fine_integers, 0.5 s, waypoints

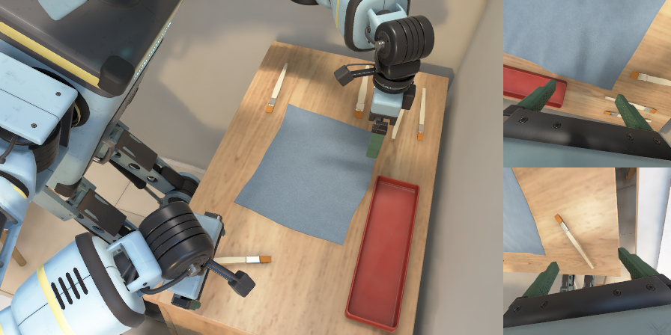R 370 -312 81, -1 30 -95, -5 -95 -30, 110. L 597 44 96, 0 0 -100, 0 100 0, 110. Base. Camera 537 -609 771, -17 58 -79, 96 27 -1
37011,-31249,8082,-28337,653,284,11000,59663,4355,9554,5,-31384,34,11000,0,0,0

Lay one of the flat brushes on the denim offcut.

38008,-26233,8671,-30944,-4578,15,11000,59657,4349,9579,4,-31386,45,11000,-2,-3,0
